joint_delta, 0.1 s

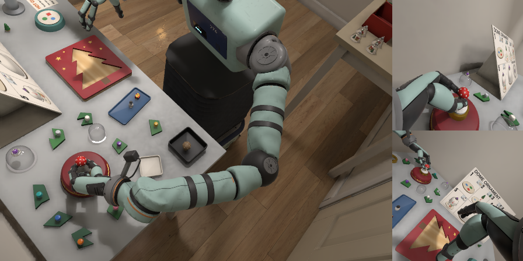R joints 132 72 -66 132 -129 117 -129, 459 -111 198, 0 0 -100, 100 0 0, 81, tips 13 -10 103, 18 89 104, 3 90 105. L joints 78 61 -41 74 136 -59 34, 694 159 77, -23 -81 -54, -97 26 2, 3, tips 14 -29 105, 14 -51 105, 5 -38 53. Torso joints 78. Base. Camera 754 443 725, -45 -26 -85, -74 64 20

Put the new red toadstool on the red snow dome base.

L499500500500499501500497t501491497i501509497m500500500 B500500500
